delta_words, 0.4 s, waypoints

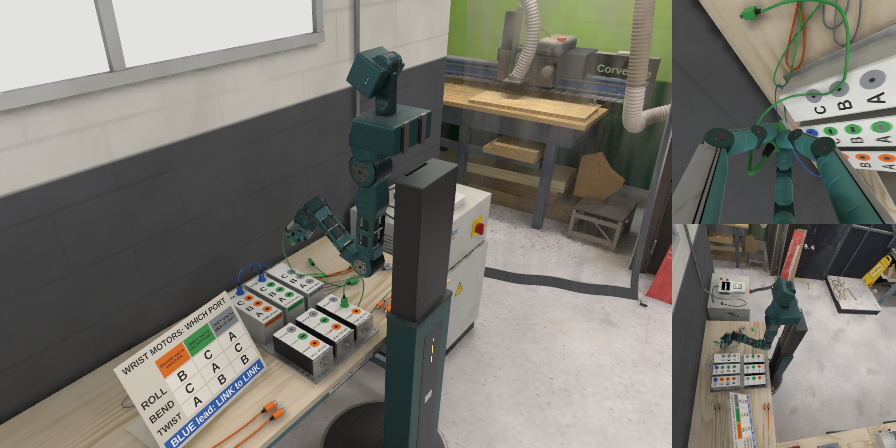R -176 999 1716, -43 87 22, -20 15 -97, 10, tips 0 -19 150, -1 -1 149, -17 10 150. Base. Camera 1252, -1 48 88, 100 2 0

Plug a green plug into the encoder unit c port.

R left 41 down 39 near 50 cw 1 tipright 2 close 10t499521488i496498498m521477482 B500500500
